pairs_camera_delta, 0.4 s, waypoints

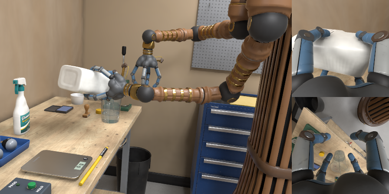R -4 -78 1634, -8 97 24, -18 23 -96, 90, tips 0 -55 179, 55 0 179, 0 55 179, -55 0 178. L -253 -77 1359, -89 -22 40, 44 -67 60, 139, tips 0 76 179, 67 13 178, -17 -83 179, -84 -20 178. Camera 1432, 8 -97 -24

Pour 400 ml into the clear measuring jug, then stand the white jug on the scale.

R: position x=+0 y=+0 z=+0 thumb thumb_x=+0 thumb_y=+0 thumb_z=+0 index index_x=+0 index_y=+0 index_z=+0 middle middle_x=+0 middle_y=+0 middle_z=+0 ring ring_x=+0 ring_y=+0 ring_z=+0 | L: position x=+0 y=-2 z=-1 rotation rx=+0.4 ry=-0.1 rz=+0.4 grip=-15 thumb thumb_x=+0 thumb_y=-34 thumb_z=-7 index index_x=-44 index_y=-13 index_z=-14 middle middle_x=+17 middle_y=+50 middle_z=-8 ring ring_x=+53 ring_y=+20 ring_z=-9
